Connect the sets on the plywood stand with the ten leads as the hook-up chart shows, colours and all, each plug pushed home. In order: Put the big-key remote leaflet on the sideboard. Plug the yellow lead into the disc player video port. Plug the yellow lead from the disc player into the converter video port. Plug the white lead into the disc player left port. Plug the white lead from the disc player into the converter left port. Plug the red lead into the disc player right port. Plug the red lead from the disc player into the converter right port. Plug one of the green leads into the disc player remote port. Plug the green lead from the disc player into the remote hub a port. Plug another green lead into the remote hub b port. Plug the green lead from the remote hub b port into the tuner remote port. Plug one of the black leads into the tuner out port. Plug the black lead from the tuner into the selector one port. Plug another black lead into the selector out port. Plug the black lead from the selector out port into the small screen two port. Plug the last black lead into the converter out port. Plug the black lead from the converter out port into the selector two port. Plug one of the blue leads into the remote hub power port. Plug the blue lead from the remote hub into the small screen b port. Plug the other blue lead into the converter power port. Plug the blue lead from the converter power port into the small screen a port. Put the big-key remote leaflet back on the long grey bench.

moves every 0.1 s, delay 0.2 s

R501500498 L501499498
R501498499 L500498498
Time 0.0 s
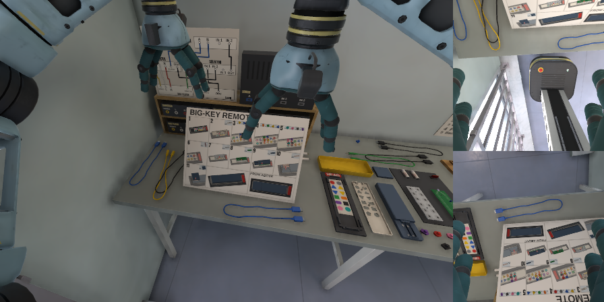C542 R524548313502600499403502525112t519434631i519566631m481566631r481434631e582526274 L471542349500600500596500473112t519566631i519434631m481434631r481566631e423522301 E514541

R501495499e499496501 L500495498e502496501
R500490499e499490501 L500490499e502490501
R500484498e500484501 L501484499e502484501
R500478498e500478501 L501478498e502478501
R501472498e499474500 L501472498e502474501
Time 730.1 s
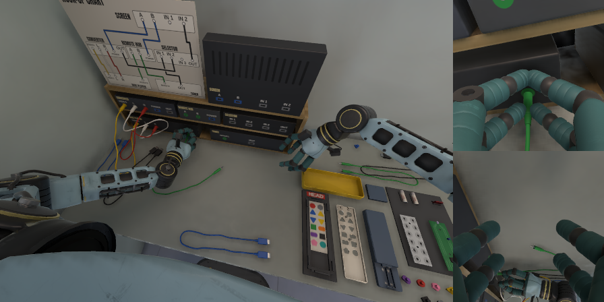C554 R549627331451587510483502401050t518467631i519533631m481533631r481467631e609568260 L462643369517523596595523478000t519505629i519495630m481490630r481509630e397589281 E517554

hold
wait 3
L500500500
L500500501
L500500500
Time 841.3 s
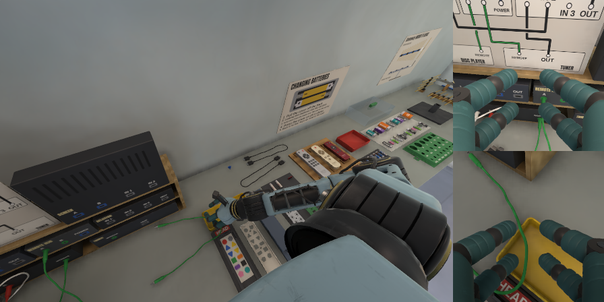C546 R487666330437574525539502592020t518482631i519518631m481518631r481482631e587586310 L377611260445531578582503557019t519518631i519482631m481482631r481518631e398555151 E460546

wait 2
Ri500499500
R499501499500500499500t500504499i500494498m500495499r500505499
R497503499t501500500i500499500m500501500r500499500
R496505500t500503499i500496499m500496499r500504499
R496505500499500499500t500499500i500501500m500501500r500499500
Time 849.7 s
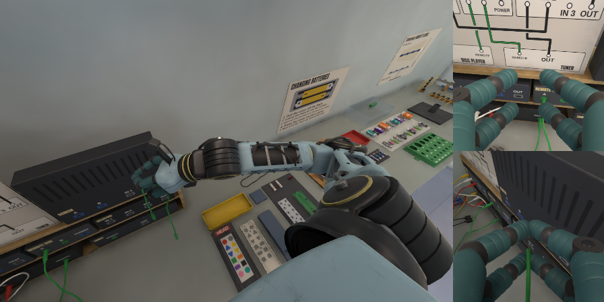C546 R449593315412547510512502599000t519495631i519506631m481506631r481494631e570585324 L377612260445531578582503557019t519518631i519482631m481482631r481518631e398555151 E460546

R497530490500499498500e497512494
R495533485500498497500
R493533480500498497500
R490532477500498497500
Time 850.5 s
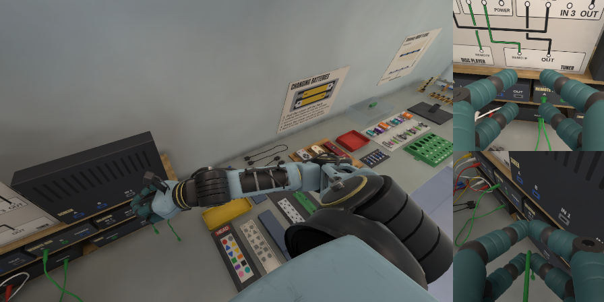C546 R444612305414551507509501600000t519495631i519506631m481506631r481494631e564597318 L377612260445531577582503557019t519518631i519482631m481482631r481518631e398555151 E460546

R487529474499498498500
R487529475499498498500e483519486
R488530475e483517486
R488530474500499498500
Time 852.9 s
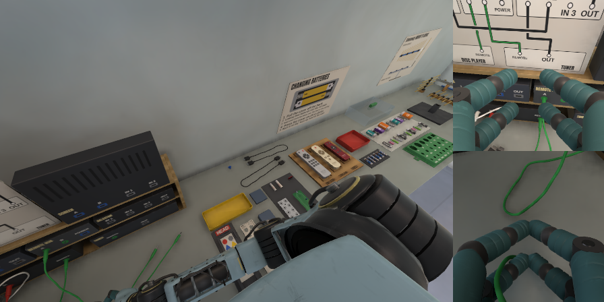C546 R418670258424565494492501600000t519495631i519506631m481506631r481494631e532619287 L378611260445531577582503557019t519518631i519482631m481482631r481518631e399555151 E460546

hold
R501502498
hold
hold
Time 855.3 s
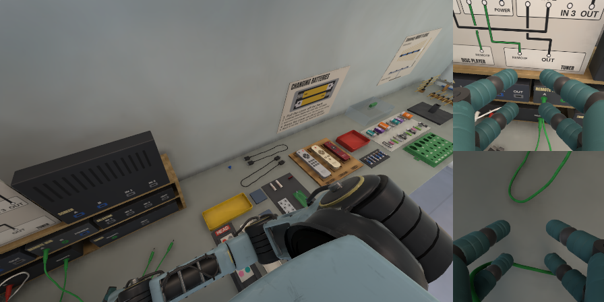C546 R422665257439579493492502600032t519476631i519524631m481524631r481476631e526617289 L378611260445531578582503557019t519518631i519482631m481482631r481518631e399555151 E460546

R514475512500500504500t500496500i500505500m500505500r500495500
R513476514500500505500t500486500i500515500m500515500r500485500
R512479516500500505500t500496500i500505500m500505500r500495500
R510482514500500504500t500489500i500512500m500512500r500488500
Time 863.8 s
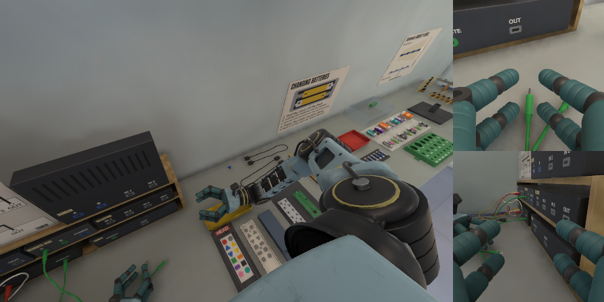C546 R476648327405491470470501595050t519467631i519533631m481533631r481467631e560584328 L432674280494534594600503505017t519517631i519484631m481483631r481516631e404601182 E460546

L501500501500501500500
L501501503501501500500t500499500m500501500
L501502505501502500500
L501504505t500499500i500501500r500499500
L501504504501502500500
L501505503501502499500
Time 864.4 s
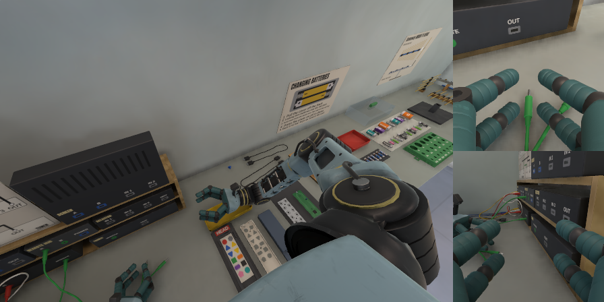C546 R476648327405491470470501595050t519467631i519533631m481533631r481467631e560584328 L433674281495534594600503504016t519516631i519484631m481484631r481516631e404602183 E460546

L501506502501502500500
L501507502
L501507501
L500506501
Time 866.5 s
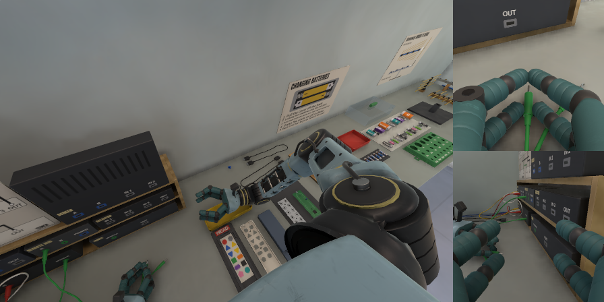C546 R476648327405491470470501595050t519467631i519533631m481533631r481467631e560584328 L433679283498533594600503502000t519506632i519493632m481488631r481512632e406604186 E460546

L500500499t500493496i500511495m500509497r500490497
Lm500509497r500490497
hold
hold
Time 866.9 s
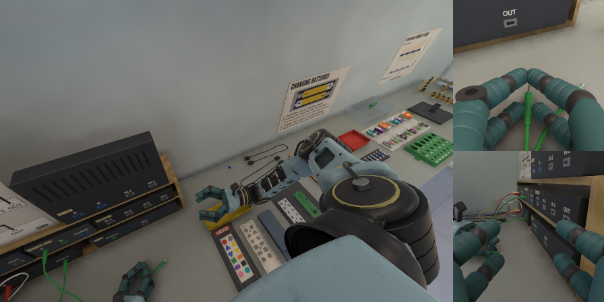C546 R476648327405491470470501595050t519467631i519533631m481533631r481467631e560584328 L433679283498533594600503502000t519505632i519493633m481489631r481510631e406604186 E460546

L501495499
L502491499500501500500
L503489501501505500500
L505490502501510499500
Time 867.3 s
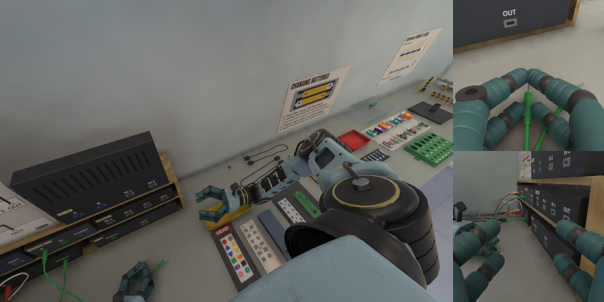C546 R476648327405491470470501595050t519467631i519533631m481533631r481467631e560584328 L432679282498533594600503502000t519504632i519493633m481489631r481510631e406604186 E460546

L507493504500515500500
L509495505500518500500
L512496505500519500500
L514497505500520500500
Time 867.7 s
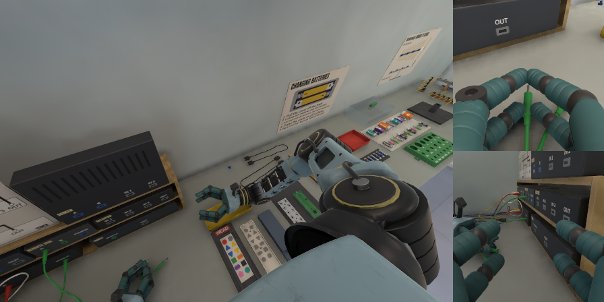C546 R476648327405491470470501595050t519467631i519533631m481533631r481467631e560584328 L434676283506532594600502493000t519504632i519493633m481489631r481510631e404601186 E460546

L514497504500520500500
L513499504500520500500
L511500504499520500500
L511501504499521500500
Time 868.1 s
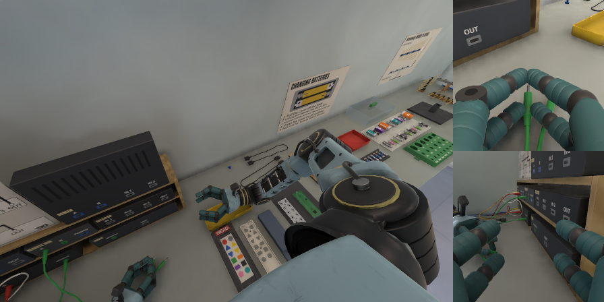C546 R476648327405491470470501595050t519467631i519533631m481533631r481467631e561584328 L439675285528532591595503470000t519504632i519493633m481489631r481509631e399597193 E460546

L510501504499521500500
L510502503500520500500
L508502502500517500500
L507502501500514501500
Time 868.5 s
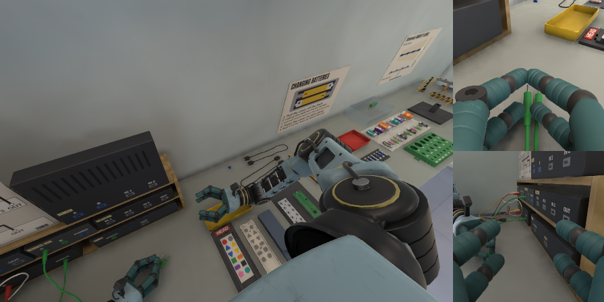C546 R476648327405491470470501595050t519467631i519533631m481533631r481467631e561584328 L442675286545532583588502452000t519504632i519493633m481489631r481509631e397594201 E460546

L504501501
hold
L501500500500502500500
hold
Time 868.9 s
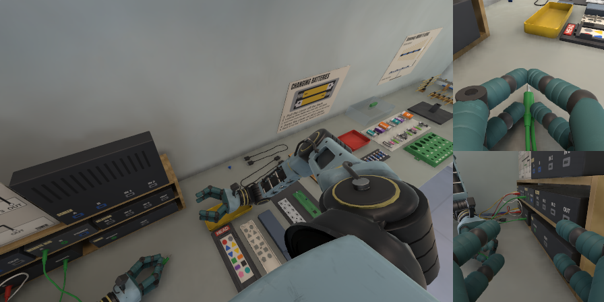C546 R477648327405491470470501595050t519467631i519533631m481533631r481467631e561584328 L445676286558532575579503438000t519504632i519493633m481489631r481509631e398591209 E460546

hold
hold
L503499500500499500500
L505498502500497500500
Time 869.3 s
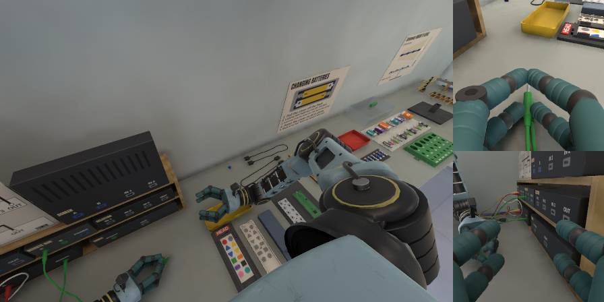C546 R477648327405491470470501595050t519467631i519533631m481533631r481467631e561584328 L445676286559532574577503437000t519504632i519493633m481489631r481509631e398591210 E460546

L506498503499496500500
L507498504499496500500
L507498504500496500500
L506499503500496501500
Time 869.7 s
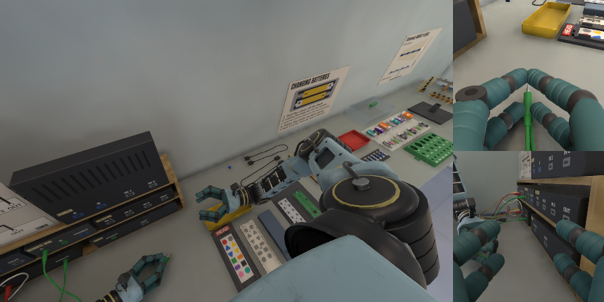C546 R477648327405491470470501595050t519467631i519533631m481533631r481467631e561584328 L446675287557533575579502439000t519504632i519493633m481489631r481509631e398592209 E460546

L504499502
L502499501500498500500
L501499500
L501500499
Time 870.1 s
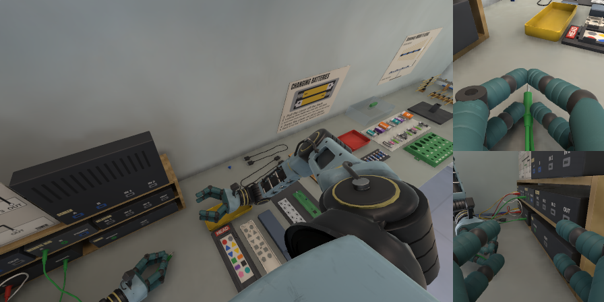C546 R476648327405491470470501595050t519467631i519533631m481533631r481467631e561584328 L448675289554533577581502442000t519504632i519493633m481489631r481509631e398593208 E460546

hold
hold
hold
L493499497500497500500
L485498495500493500500
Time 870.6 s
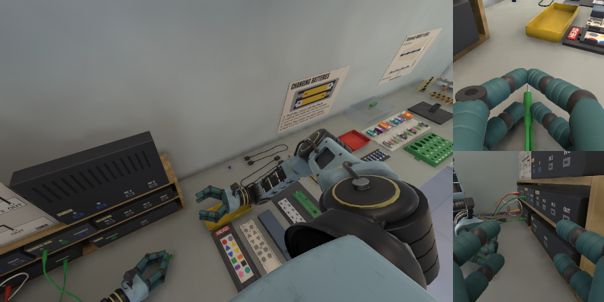C546 R476648327405491470470501595050t519467631i519533631m481533631r481467631e561584328 L448675289554533578582502443000t519504632i519493633m481489631r481509631e399593208 E460546

L473497490500488500500m500507497
L465496486501485501500r500493497
L461496480501483502500
L460497475501483502500
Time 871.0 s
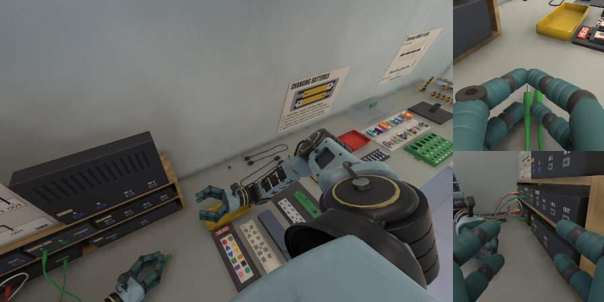C546 R476648327405491470470501595050t519467631i519533631m481533631r481467631e561584328 L441675287545533583587502451000t519504632i519493633m481489631r481509631e397593201 E460546

L461498470501483503500i500510495
L462498466502484503500e497494464
L463498463502485504500
L463499462502485504500i500510496
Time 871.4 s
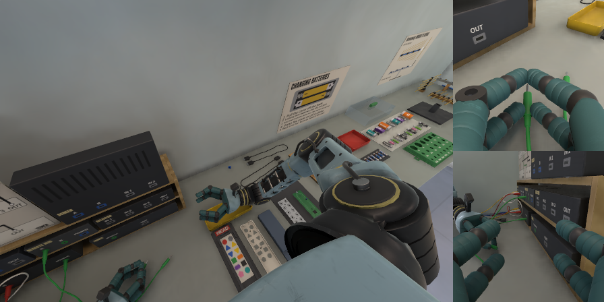C546 R477648327405491470470501595050t519467631i519533631m481533631r481467631e561584328 L430674280530534589594505466000t519504632i519493633m481489631r481509631e396593192 E460546

L463499462502486504500
L463498462501487504500m500507498
L464497461501489504500t500496498i500509496m500504499r500496499
L464496461501490504500
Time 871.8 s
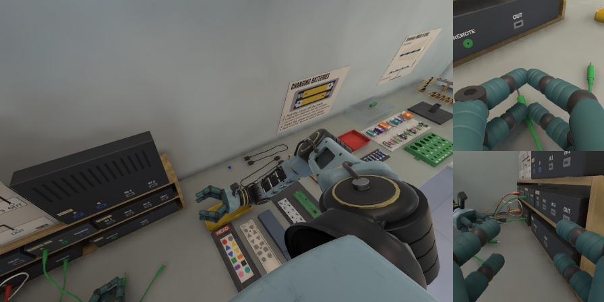C546 R476648327405491470470501595050t519467631i519533631m481533631r481467631e561584328 L418674269514533593598509482000t519504632i519493633m481492630r481506630e396590181 E460546

L465496461501490504500t500494498i500510496
L465495463501490504500
L464496466501490504500t500493497
L462497471501490504500
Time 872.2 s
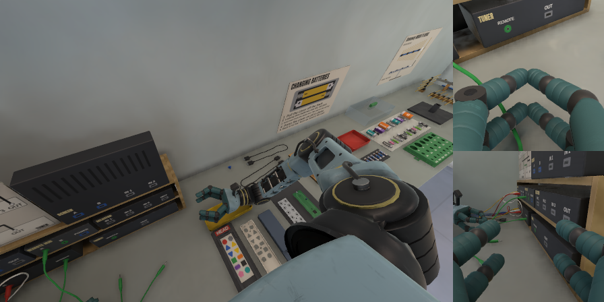C546 R476648327405491470470501595050t519467631i519533631m481533631r481467631e561584328 L405672255500533594599514495000t519505632i519493632m481493630r481506630e396585171 E460546

L456497478500490505500
L452498484500489505500
L448498490500488506500
L447500495500487506500
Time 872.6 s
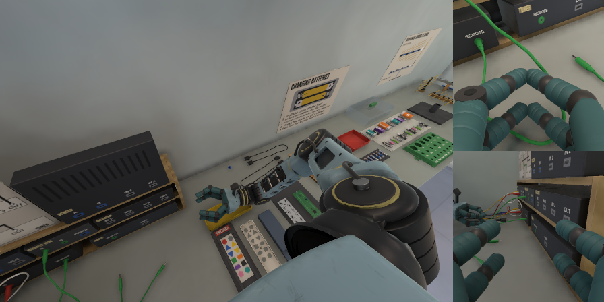C546 R476648327405491470470501595050t519467631i519533631m481533631r481467631e561584328 L391672248489532594598519505000t519504632i519493633m481493630r481506630e396582167 E460546

L448501500499487505500t500497498i500508496m500502499r500498499e498503509
L450503505499487505500e498506513
L454505511499488504500t500496498i500509496m500503499r500497499
L457507517500489503500r500496498
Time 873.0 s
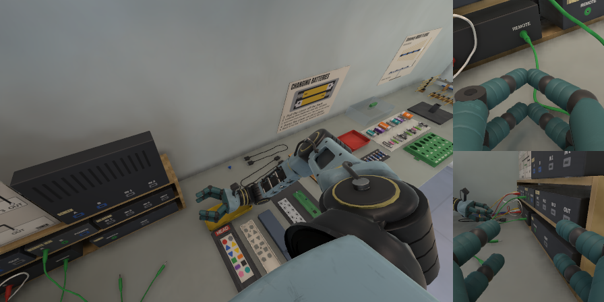C546 R476648327405491470470501595050t519467631i519533631m481533631r481467631e561584328 L376672247476532592596524517000t519505632i519493632m481492630r481506630e396582168 E460546

L465508519500491502500
L473508517500493501500
L484506512
L492503507
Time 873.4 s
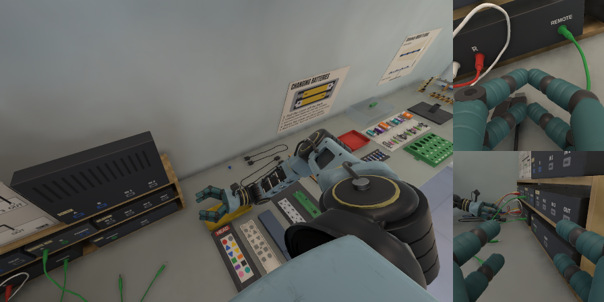C546 R477648327405491470470501595050t519467631i519533631m481533631r481467631e561584328 L362675251465531589593527527000t519505632i519493632m481492630r481506630e395586174 E460546

hold
hold
hold
hold
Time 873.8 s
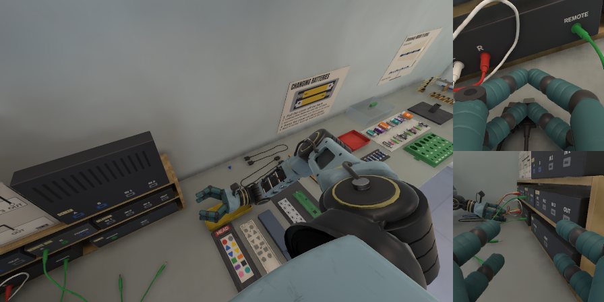C546 R477648327405491470470501595050t519467631i519533631m481533631r481467631e561584328 L359676254463531588592527529000t519505632i519493632m481492630r481505630e396589177 E460546

E508503
E531511
E564523
E595534
E613540
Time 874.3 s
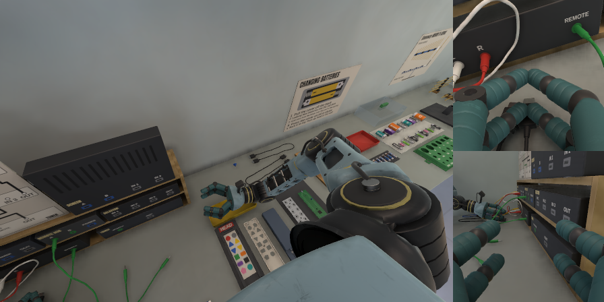C548 R488648329402491481481501598050t519467631i519533631m481533631r481467631e572583321 L363675270473531591594527519000t519505632i519493632m481492630r481505630e391588190 E466548

E613540
E595534
E563523
hold
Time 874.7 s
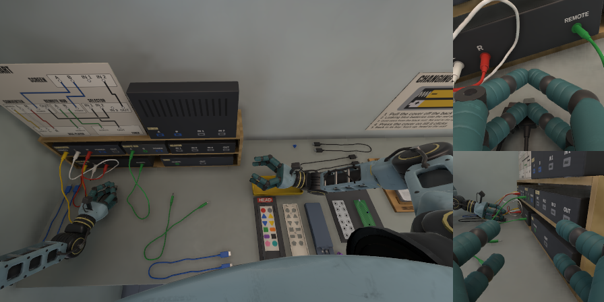C557 R530644328403491523523501597050t519467631i519533631m481533631r481467631e603580286 L392672325513531594594527478000t519505632i519493632m481492630r481505630e384585240 E491557

hold
hold
hold
hold
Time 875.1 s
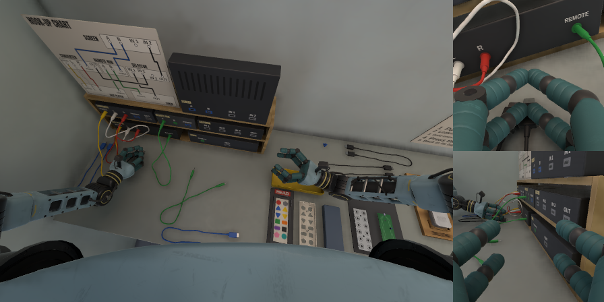C560 R546643322408491539539501592050t519467631i519533631m481533631r481467631e611579269 L409671343528531591589527464000t519505632i519493632m481492630r481505630e388584260 E500560

hold
L499494494499501497500
L499488488497502494500t500497498i500506497m500502499r500498499
L500481480496504490500t500503499i500499498m500498500r500503500
L503476473494506486500t500505499i500496499m500497501r500505501
L508477471494508484500t500511500i500490500m500491501r500511501
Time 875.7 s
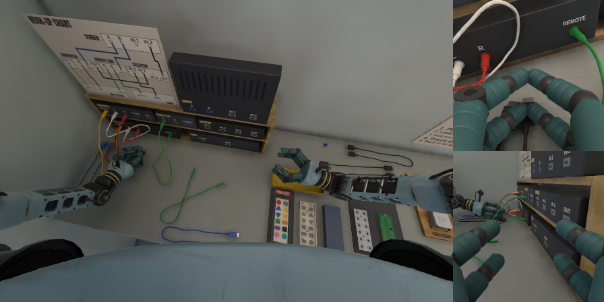C560 R546643322408491539539501592050t519467631i519533631m481533631r481467631e611579269 L409669340530532590590523462000t519506632i519493632m481492630r481506630e386582259 E500560

L514479471494509485500t500509500i500491500r500509501
L523482473496511489500
L532485474498513494500
L543488473499514497500
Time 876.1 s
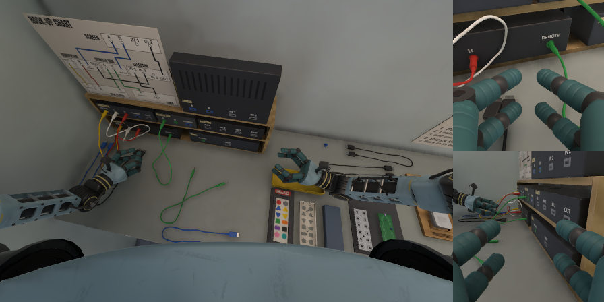C560 R546643322408491539539501592050t519467631i519533631m481533631r481467631e611579269 L412662332542532585589506454015t519516631i519485631m481485631r481515631e381574255 E500560

L552491471500514499500
L558494470500515499500
L562495471500515499500
L563496474500515499500
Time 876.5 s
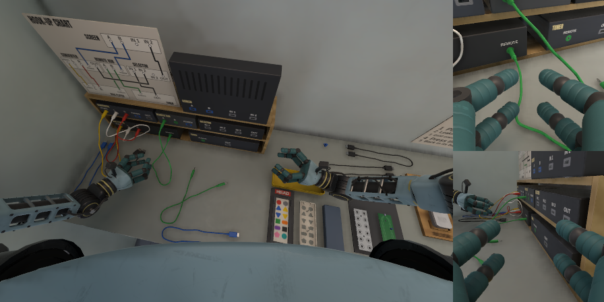C560 R546643322408491539539501592050t519467631i519533631m481533631r481467631e611579269 L425658323554532578582503442018t519517631i519483631m481483631r481517631e379571252 E500560

L562498478500516500500e506508511
L560500481500517500500e509510515
L559503483500518500500e511512518
L557505485500518500500e513514520
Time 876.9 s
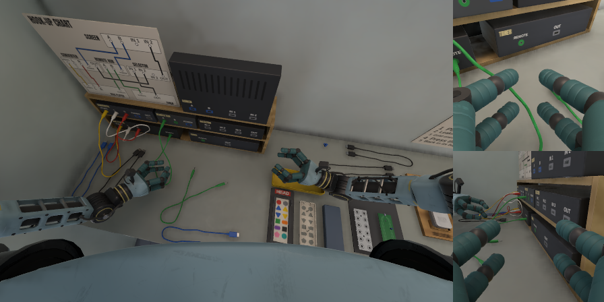C560 R546643323408491539539501592050t519467631i519533631m481533631r481467631e611579269 L447657314568532567570502428018t519517631i519483631m481483631r481517631e380573254 E500560

L556508487500518500500e516516523
L556510490500518501500
L556514493500518501500
L557516495500518501500
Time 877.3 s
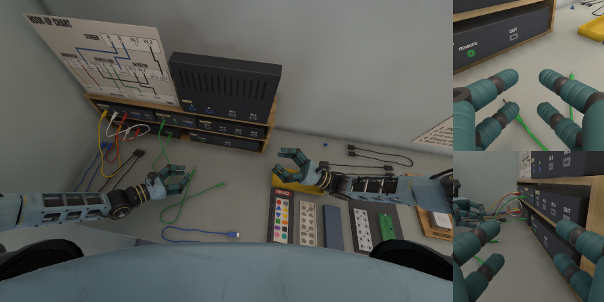C560 R546643322408491539539501592050t519467631i519533631m481533631r481467631e611579269 L463659310578531554556502417018t519517631i519483631m481483631r481517631e383576259 E500560

L556519495499518501500
L549517496499515501500
L539514496499512501500
L524508497
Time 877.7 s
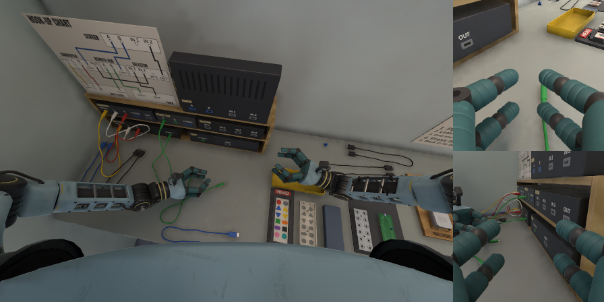C560 R546643322408491539539501592050t519467631i519533631m481533631r481467631e611579269 L481664309587532538539502408018t519517631i519483631m481483631r481517631e392583268 E500560

L512504498500504500500
hold
R499499499
hold
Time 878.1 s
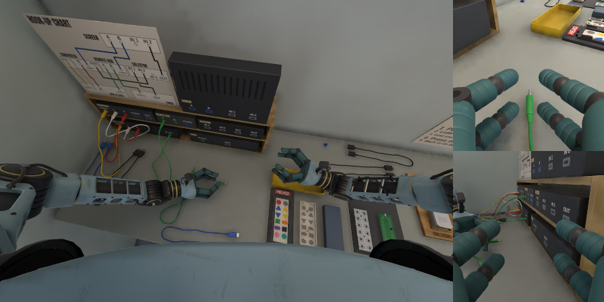C560 R546643322408491539539501592050t519467631i519533631m481533631r481467631e611579269 L489667308590532530531502405018t519517631i519483631m481483631r481517631e399586274 E500560

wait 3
L501501499
L503502499t500499500i500501500m500502500r500498500
L505503499500499500500m500501500r500499500
L507504498
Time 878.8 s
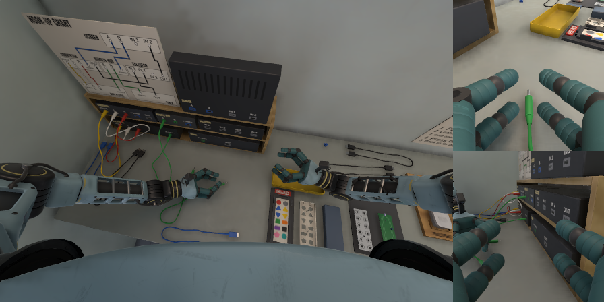C560 R546643322408491539539501592050t519467631i519533631m481533631r481467631e611579269 L490668308590532530531502405017t519517631i519483631m481483631r481516631e400587274 E500560

L507504498501499501500
L507504499501499501500
L505505499
L504506500500499500500
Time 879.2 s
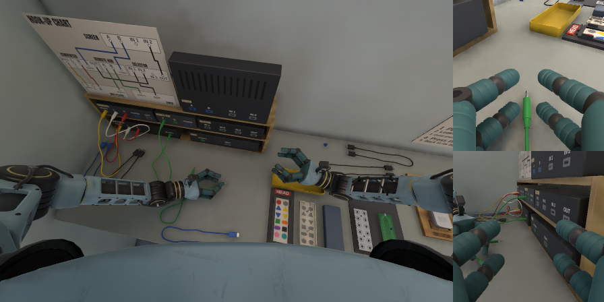C560 R546643322408491539539501592050t519467631i519533631m481533631r481467631e611579269 L492669308589533531532502405016t519516631i519484631m481484631r481516631e401588274 E500560

L502506500500499500500
L502506500
L501506500
L500506500
